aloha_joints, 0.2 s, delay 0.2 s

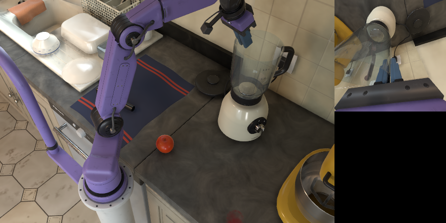R joints -39 59 15 71 -3 69 -5, 528 -89 346, 38 -20 -90, 28 96 -10, 10. Camera -216 -473 971, 47 45 -76, 68 -74 -2
[-0.674, 1.034, 0.254, 1.246, -0.060, 1.201, -0.093, 0.10]

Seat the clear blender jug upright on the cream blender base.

[-0.697, 1.033, 0.289, 1.203, -0.093, 1.202, -0.071, 0.00]
